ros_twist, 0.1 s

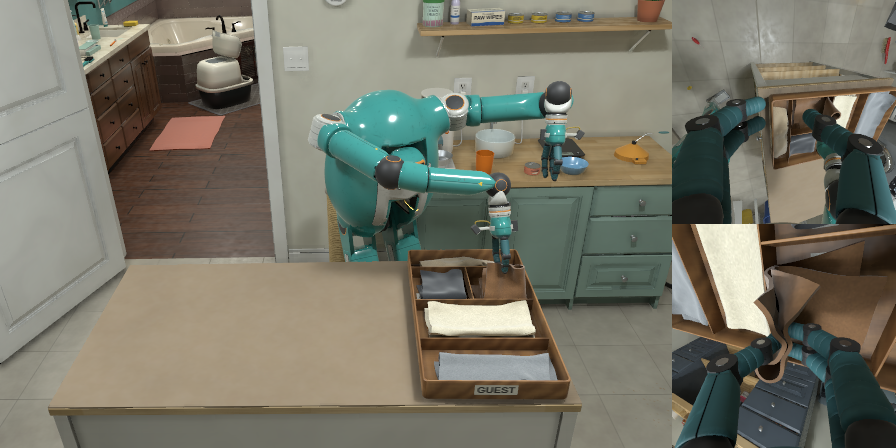R 599 67 911, 41 -10 -91, -82 38 -42, 0, tips 0 -9 144, 12 8 145, -12 7 145. L 474 308 1101, 24 -13 -96, 86 -43 27, 39, tips 0 28 146, 12 -27 147, -12 -27 147. Base. Camera 1770 -912 1878, -81 33 -48, 39 92 -3

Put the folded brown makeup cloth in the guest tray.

right_twist: {linear: {x: -0.066, y: 0.029, z: -0.064}, angular: {x: -0.08, y: -0.21, z: -0.01}}
right_gripper: {position: 0.000}
right_thumb: {thumb_x: 0.000, thumb_y: 0.000, thumb_z: 0.000}
right_index: {index_x: 0.000, index_y: 0.000, index_z: 0.000}
right_middle: {middle_x: 0.000, middle_y: 0.000, middle_z: 0.000}
left_twist: {linear: {x: 0.000, y: 0.000, z: 0.000}, angular: {x: 0.00, y: 0.00, z: 0.00}}
left_gripper: {position: 0.039}
left_thumb: {thumb_x: 0.000, thumb_y: 0.000, thumb_z: 0.000}
left_index: {index_x: 0.000, index_y: 0.000, index_z: 0.000}
left_middle: {middle_x: 0.000, middle_y: 0.000, middle_z: 0.000}
cmd_vel: {linear: {x: 0.000, y: 0.000}, angular: {z: 0.00}}
